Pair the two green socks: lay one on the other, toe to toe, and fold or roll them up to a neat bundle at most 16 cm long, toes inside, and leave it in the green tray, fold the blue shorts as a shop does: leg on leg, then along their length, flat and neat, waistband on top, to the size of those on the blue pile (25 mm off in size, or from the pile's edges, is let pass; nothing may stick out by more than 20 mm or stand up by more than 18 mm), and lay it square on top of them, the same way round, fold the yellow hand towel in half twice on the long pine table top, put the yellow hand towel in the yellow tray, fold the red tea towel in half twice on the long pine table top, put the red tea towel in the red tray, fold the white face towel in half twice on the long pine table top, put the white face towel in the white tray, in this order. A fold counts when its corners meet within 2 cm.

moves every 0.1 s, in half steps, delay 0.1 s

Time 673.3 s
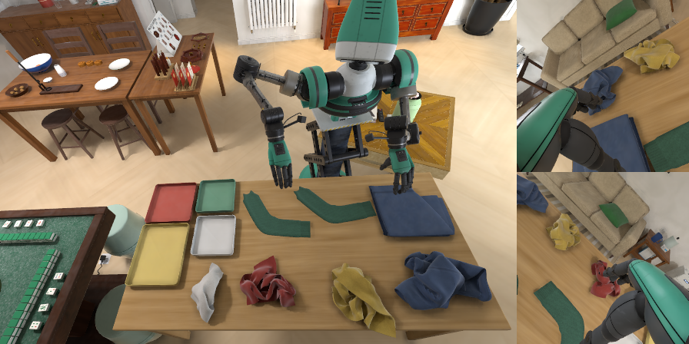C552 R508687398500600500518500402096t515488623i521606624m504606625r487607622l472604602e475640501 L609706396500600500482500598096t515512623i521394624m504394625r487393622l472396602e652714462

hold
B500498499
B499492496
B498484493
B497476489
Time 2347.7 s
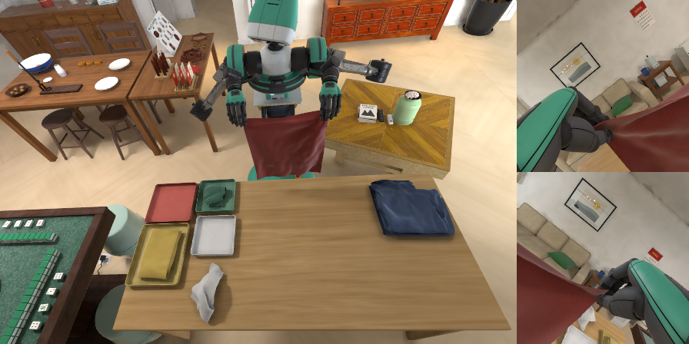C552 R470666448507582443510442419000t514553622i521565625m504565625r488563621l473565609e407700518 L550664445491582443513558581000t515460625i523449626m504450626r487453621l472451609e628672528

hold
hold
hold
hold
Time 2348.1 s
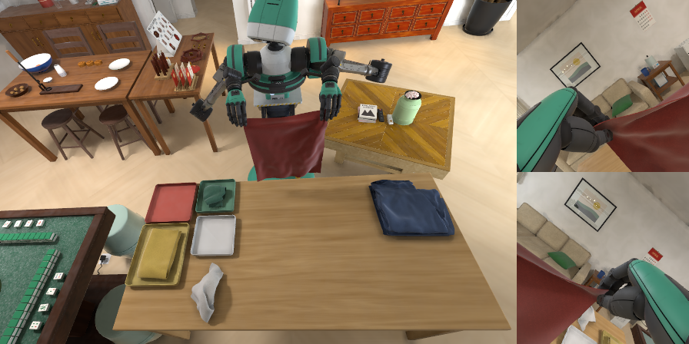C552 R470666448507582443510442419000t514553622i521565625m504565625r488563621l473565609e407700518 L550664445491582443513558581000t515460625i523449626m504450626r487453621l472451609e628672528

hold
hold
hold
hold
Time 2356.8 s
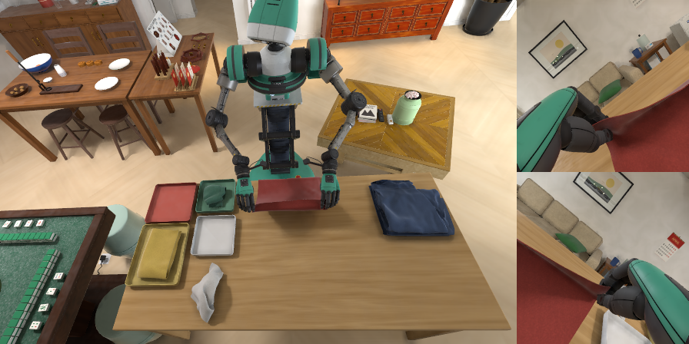C552 R470744393507585447511447416000t514554622i521564625m504564625r488560621l473562609e425716513 L550741389492585447513553584000t515460625i523449626m504450626r487453621l472451609e601703506

B532500501
B530500501
B525500500
B518500500
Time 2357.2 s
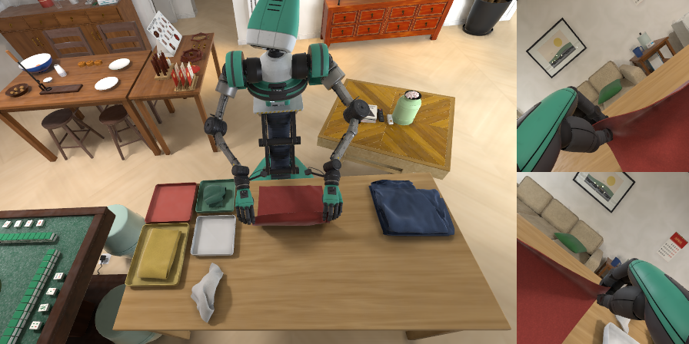C552 R470745378507585448511447416000t514554622i521564625m504564625r488560621l473562609e425716500 L550742375492585448513553584000t515460625i523449626m504450626r487453621l472451609e601703493

B510500500
hold
hold
hold
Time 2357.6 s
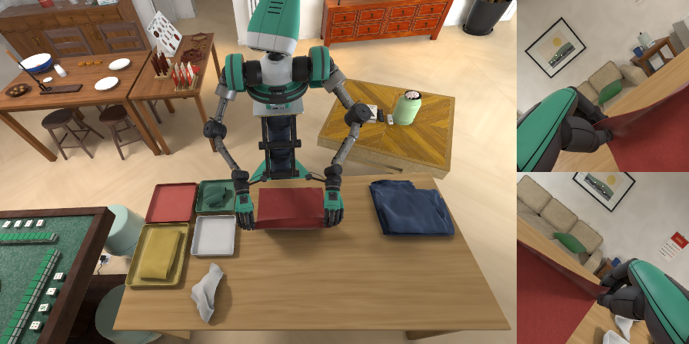C552 R470745373507585448511447416000t514554622i521564625m504564625r488560621l473562609e424715495 L550742370492585448513553584000t515460625i523449626m504450626r487453621l472451609e601703488

hold
hold
hold
hold
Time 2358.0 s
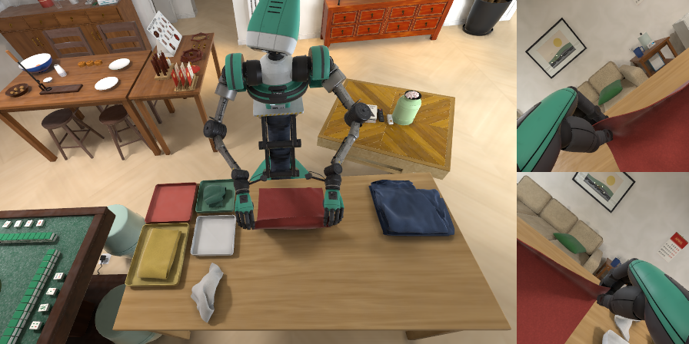C552 R470745374507585447511447416000t514554622i521564625m504564625r488560621l473562609e424715495 L550742371492585448513553584000t515460625i523449626m504450626r487453621l472451609e601703488

hold
R500498506 L500498504
R502498510 L501498508
R503496520 L503498518500502500500
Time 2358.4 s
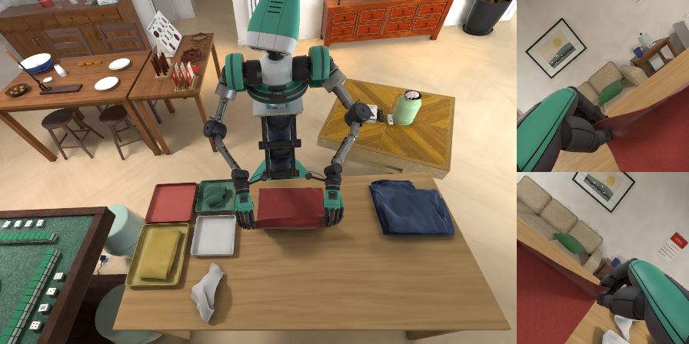C552 R470745374507585447511447416000t514554622i521564625m504564625r488560621l473562609e424716495 L550742371492585448513553584000t515460625i523449626m504450626r487453621l472451609e601703489

R505494530 L503498526
R504494539 L504498535500502500500
R504496545 L504498539
R507500548t501503499 L505502541498502501500
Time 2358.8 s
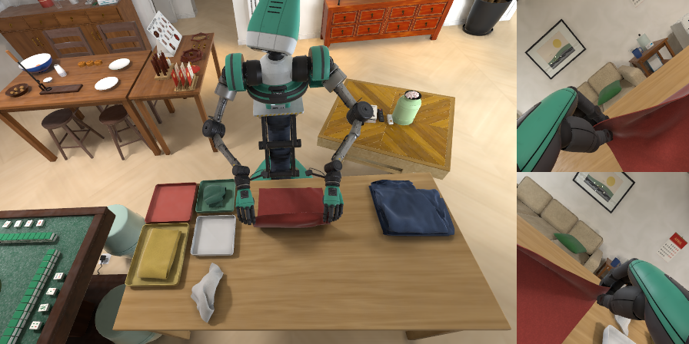C552 R471744380507585447511447416000t514554622i521564625m504564625r488560621l473562609e421718499 L550742376491585448514553584000t515460625i523449626m504450626r487453621l472451609e605703492

R507502548 L505504541
R506506549498500501500t502504498i499496499m500499499 L503506544
R503510548t502506497i499495499r500499500 L503510544498500501500
R505514547497500499500t502508497i499494499m500498499 L504514545496500501500
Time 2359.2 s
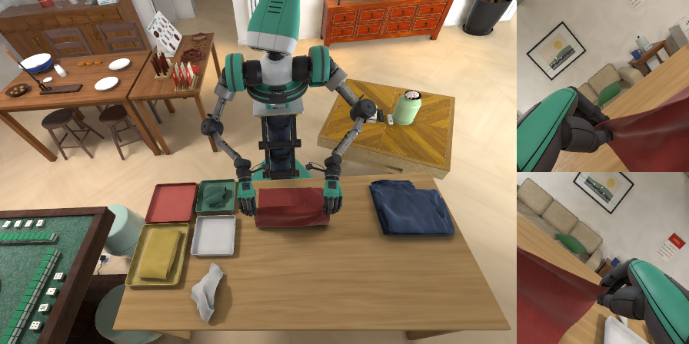C552 R472744391507584447511446416000t514554622i521565625m504563625r488560621l473562609e418721507 L551742385491584447514554583000t515460625i523449626m504450626r487453621l472451609e610705498

R505516547495500498500t502506498i500495499m500499500e487514539 L503516544e521506533
R505518547496500500500t502502500i500498500m500501501r500501500 L503516542496502500500
R506520545496500500500t502503499i500496499 L503518542496500500500
R507522542496500500500t501502499i500497499 L501522542496500501500
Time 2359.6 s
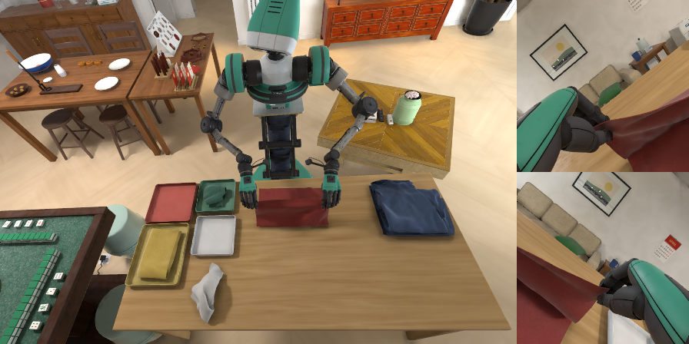C552 R473747401507583444510444418000t514554622i521564625m504563625r488559621l473562609e415724515 L552745394490583444514556581000t515460625i523449626m504450626r487453621l472451609e615707506

R508524544496500500500 L502524540494500502500
R506524545496500500500 L502526540494500500500
R504526545494500500500 L502528540494500500500
R503528544493500498500r500499500 L502526540494500502500
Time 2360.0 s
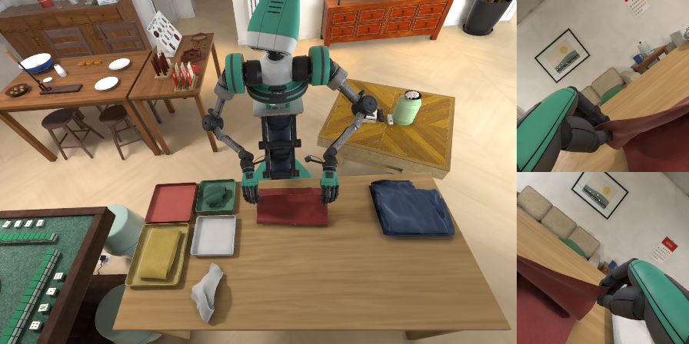C552 R475752410507581442510441420000t514553622i521564625m504564625r488560621l473562609e415728525 L553750403490580441514560579000t515460625i523449626m504450626r487453621l472451609e617710513

R505530541495500498500 L504528539494500502500e506510532
R504530539496500500500 L503530537494500500500
R502532540494500500500e510512545 L501532538496500500500
R504534539494500500500r500501500 L499532539496500501500
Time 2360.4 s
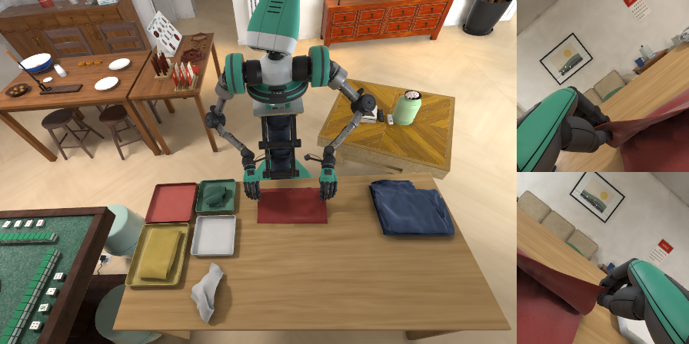C552 R476758419508578438510438423000t514553622i521564625m504564625r488559621l473562609e417731535 L553756411489577438513563576000t515460625i523449626m504450626r487453621l472451609e618713521

R504532539496500500500 L501532538494500502500
R501532538496500500500 L501532538
R501532538496500500500 L501532536496500500500
R500528534r500499500 L500528534
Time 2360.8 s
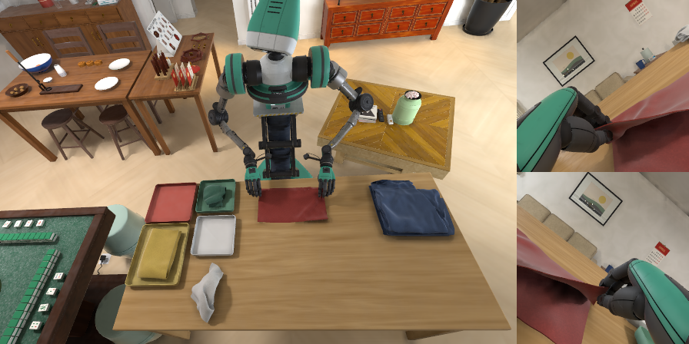C552 R476765427508576435510434425000t514553622i521564625m504564625r488560621l473562609e421734546 L554763419488575435513566574000t515460625i523449626m504450626r487453621l472451609e618716528

R500522528 L500522528498500501500
R498514518497500499500 L501514519
R500510511 L502508510
Rr500501500 L501504504
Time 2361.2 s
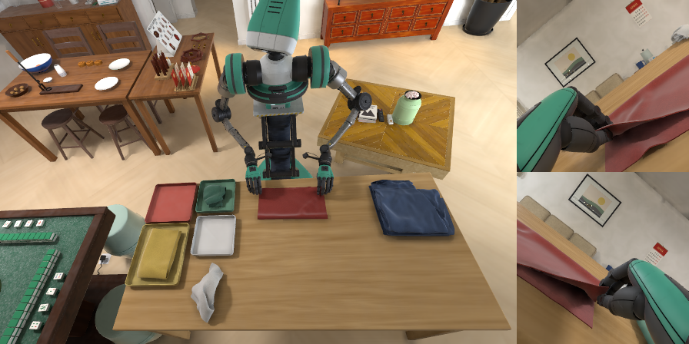C552 R476770433508574434509433426000t514553622i521564625m504564625r488559621l473562609e424735553 L554768425488574434513567573000t515460625i523449626m504450626r487453621l472451609e617718532

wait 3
Rr500499500
hold
L501500502
R501500502 L500500504
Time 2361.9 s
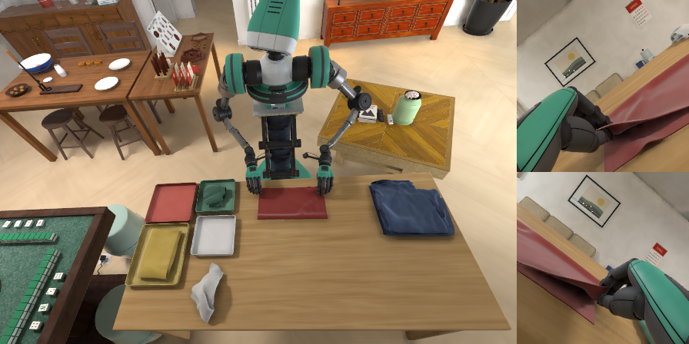C552 R476771433509574433509433427000t514553622i521564625m504564625r488559621l473562609e425735554 L554768425488574434513567573000t515460625i523449626m504450626r487453621l472451609e617718532

R500500504r500501500 L500500506
R501502508 L500502506
R502502510 L501502508
R502504510 L502504510
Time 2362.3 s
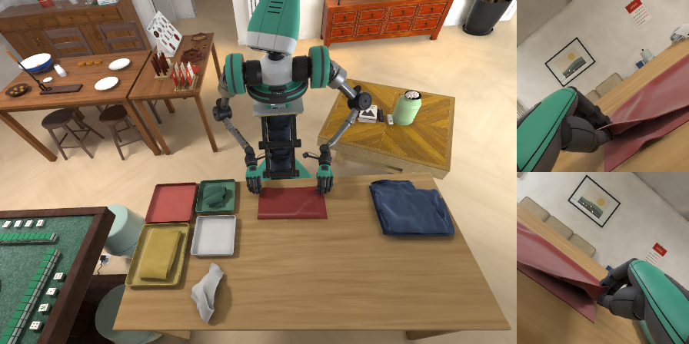C552 R476771434509574433509433427000t514553622i521564625m504564625r488560621l473562609e425735555 L554769426488574434513567573000t515460625i523449626m504450626r487453621l472451609e617717533

R501502508r500499500e494496502 L502504510
R500502506 L501502508
R500500504 L500500506
R500502504
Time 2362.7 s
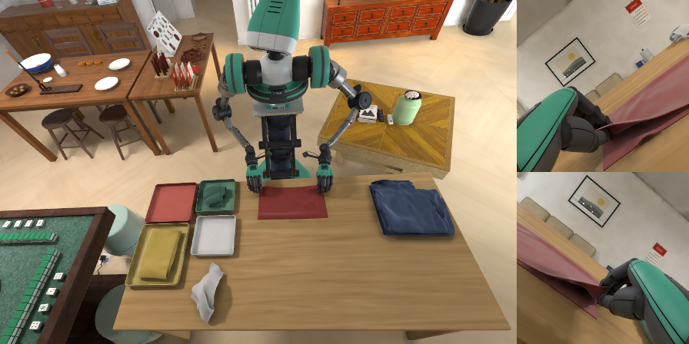C552 R477771436509574433509433427000t514553622i521564625m504564625r488559621l473562609e424734556 L554769428488574434513567573000t515460625i523449626m504450626r487453621l472451609e618717534

Rr500501500 L501500502
hold
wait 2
Rr500499500 Li499496501m501496500r500496500l500497500
hold
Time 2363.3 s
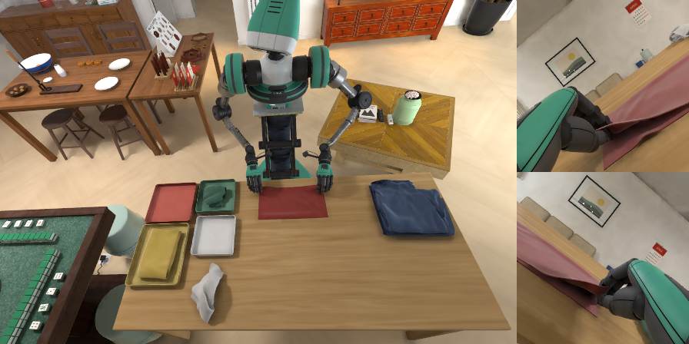C552 R477772437509574433509433427000t514553622i521564625m504564625r488560621l473562609e425734556 L554769429488574434513567573000t515460625i523449626m504450626r487453621l472451609e618717534

hold
Li499496501m500496500r501496500l500497500
Rr500501500 Li499496500m500496500l500497500
Li499496501m500496500r501496500l500497500
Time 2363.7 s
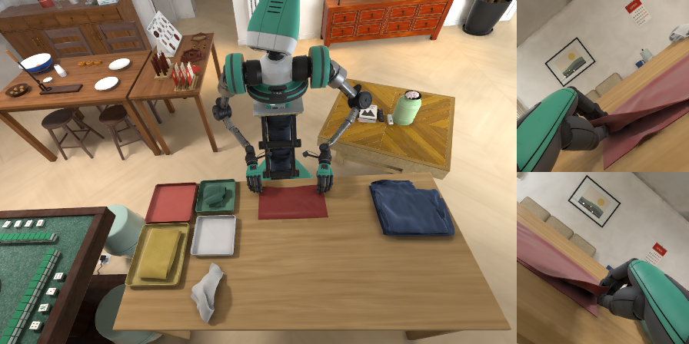C552 R477772437509574433509433427000t514553622i521564625m504564625r488559621l473562609e425734556 L554769429488574434513567573000t515451622i523439628m505443628r488449621l472448609e618717534

Li498496501m500496500r500496500l500497500
Li498496500m500496500l500497500
Rr500499500 Li499496500m500496499r500497500l500497500
Li500496500m500496499r500497500l500497500
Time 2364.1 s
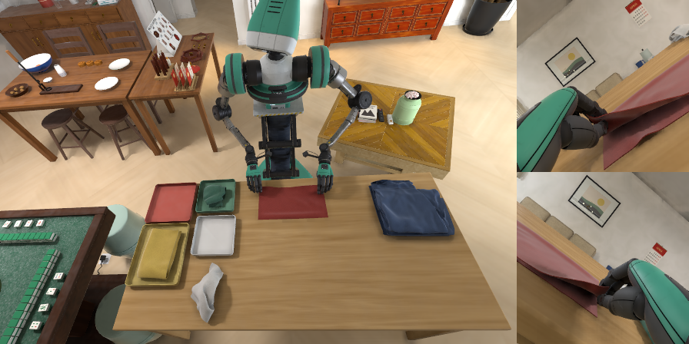C552 R477772437509574433509433427000t514553622i521564625m504564625r488560621l473562609e424734556 L554769429488574434513567573000t516444620i521431629m504436628r488444621l473444609e618717534

Lm500496499r500497500l500497500
Lm500496499r500497500l500496500
Rr500501500 Li500496500r500496500l500496500
Ri499505500m501504499r501503499l500507501 Lm500500499r500496500l500496500
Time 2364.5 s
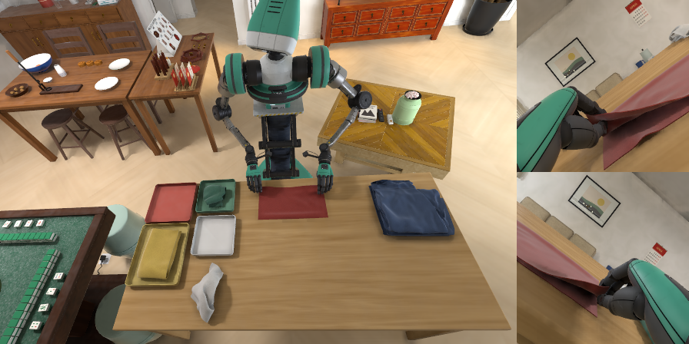C552 R477772437509574433509433427000t514553622i521564625m504564625r488559621l473562609e424734556 L554769429488574434513567573000t516444619i521429629m504431627r488441621l472440609e618717534

Lr500496500l500495500
Ri500505500m500504500r500504499l500507501 Li500496500r499495500l500495500
Ri500506501m500506501r500505500l501505500 Lr499495501l501495500
Ri500506500m500506501r500505501l501504500 Lr499495501l500495500
